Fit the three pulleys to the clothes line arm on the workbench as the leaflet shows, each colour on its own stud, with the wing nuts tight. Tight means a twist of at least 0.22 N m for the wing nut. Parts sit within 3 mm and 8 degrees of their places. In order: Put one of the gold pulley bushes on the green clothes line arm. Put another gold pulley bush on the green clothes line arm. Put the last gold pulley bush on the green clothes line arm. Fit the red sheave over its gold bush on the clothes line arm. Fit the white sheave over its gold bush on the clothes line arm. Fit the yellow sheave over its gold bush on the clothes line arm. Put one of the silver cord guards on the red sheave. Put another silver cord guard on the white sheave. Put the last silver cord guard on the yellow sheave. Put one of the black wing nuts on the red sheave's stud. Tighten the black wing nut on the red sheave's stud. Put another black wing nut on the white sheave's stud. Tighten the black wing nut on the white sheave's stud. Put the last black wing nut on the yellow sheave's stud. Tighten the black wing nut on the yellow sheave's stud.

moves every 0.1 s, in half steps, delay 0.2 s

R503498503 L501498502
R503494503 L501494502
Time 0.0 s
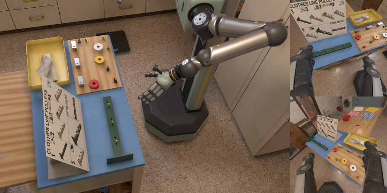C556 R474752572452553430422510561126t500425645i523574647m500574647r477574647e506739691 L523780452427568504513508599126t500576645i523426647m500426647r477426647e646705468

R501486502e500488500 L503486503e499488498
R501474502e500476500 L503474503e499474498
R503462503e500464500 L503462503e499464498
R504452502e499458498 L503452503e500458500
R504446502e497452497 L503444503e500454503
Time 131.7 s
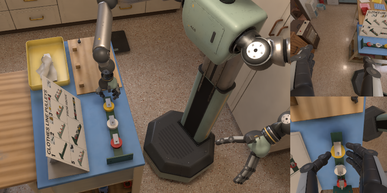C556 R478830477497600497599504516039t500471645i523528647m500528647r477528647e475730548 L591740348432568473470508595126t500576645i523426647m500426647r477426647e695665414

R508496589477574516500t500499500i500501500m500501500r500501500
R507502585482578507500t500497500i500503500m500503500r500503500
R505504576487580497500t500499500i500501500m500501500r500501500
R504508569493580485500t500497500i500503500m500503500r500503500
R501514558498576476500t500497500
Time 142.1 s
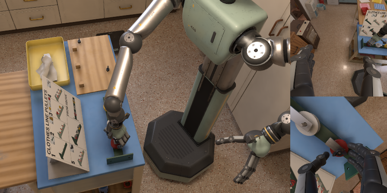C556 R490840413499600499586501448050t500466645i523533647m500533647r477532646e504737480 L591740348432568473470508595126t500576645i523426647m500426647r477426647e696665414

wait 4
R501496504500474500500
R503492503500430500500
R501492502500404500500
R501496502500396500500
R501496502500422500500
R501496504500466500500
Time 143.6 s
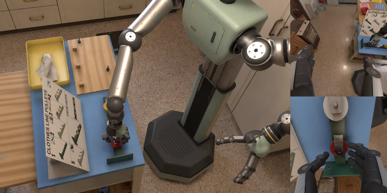C556 R490839413500600499597500524050t500465645i523533647m500533647r477533646e503733479 L591740348432568473470508595126t500576645i523426647m500426647r477426647e696665414

R502498506
R516498523
R533498540e459494535
R538498541
R538498531
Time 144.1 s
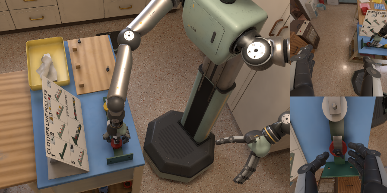C556 R493839417499600499597501524051t500464645i523533647m500533647r477532646e498733484 L591740348432568473470508595126t500576645i523426647m500426647r477426647e696665414

R540498514t500502500
R539500497t500503500
R536500481
R525500470t500505499
R510498464
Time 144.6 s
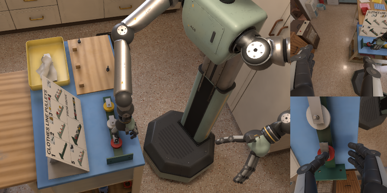C556 R503839418499600499597501524053t500463645i523533647m500533647r477533646e497733485 L591740348432568473470508595126t500576645i523426647m500426647r477426647e696665414

R495498463
R478498469
R465498482
R460498499t500498501
R460500514t500496501
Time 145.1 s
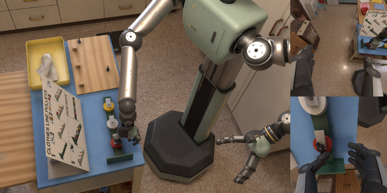C556 R501839410500600499597500524046t500469644i523533647m500533647r477533646e505733477 L591740348432568473469508595126t500576645i523426647m500426647r477426647e695665414

R470500530t500495501
R480498542t500495501
R498498545t500495501
R514498543t500496500
R529498533t500498500
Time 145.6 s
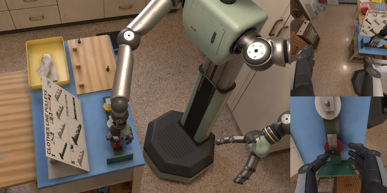C556 R494839416500600498597501524051t500465645i523533647m500533647r477532646e498733483 L591740348432568473470508595126t500576645i523426647m500426647r477426647e696665414

R538498518
R541500500t500502500
R538500487t500503500
R530500473t500505500
R515498462
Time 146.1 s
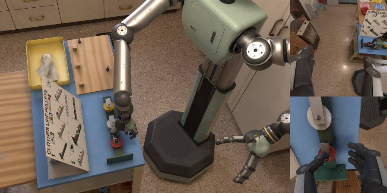C556 R502839419499600499597501523055t500461645i523533647m500533647r477533646e497734486 L591740348432568473470508595126t500576645i523426647m500426647r477426647e695665414

R497498461t500504499
R481498467
R467498478t500501500
R459498494t500499500
R460498511t500498501
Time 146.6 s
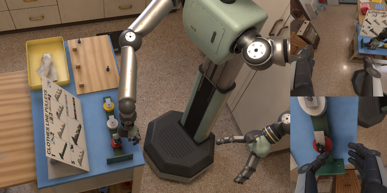C556 R502839410500600499597500524047t500468644i523533647m500533647r477533646e505734477 L591740348432568473469508595126t500576645i523426647m500426647r477426647e695665414

R467500526t500496501
R479500538t500495501
R494498543t500495501
R511498542t500496500
R526498538
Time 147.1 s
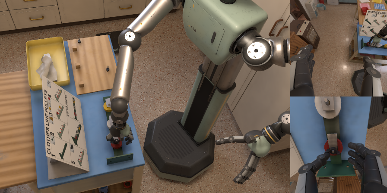C556 R494840414500600498597501524049t500466645i523533647m500533647r477533646e499734483 L591740348432568473470508595126t500576645i523426647m500426647r477426647e696665414

R537498524
R542498507
R540500489t500503500
R531500475t500504500
R518498465t500505500
